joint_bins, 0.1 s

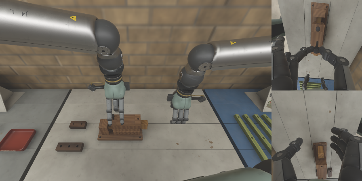R joints 124 53 -123 133 -73 11 -4, 401 -255 202, 0 0 -100, -98 17 0, 72, tips 0 -46 145, 23 44 146, 0 44 147, -23 44 147. L joints 124 12 -110 109 -68 29 -3, 440 9 272, -4 1 -100, 98 -17 -4, 9, tips 0 13 144, 23 -84 143, 0 -13 146, -23 -77 145. Torso joints 756. Base. Camera 134 -15 684, 68 -12 -73, -17 -99 0

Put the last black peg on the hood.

128 128 128 128 128 128 128 146 128 128 128 128 128 128 128 128 128 128 128 128 126 116 132 119 127 129 133 0 128 128 128 128 128 128 128 128 128 128 128 128 128 128 128 128
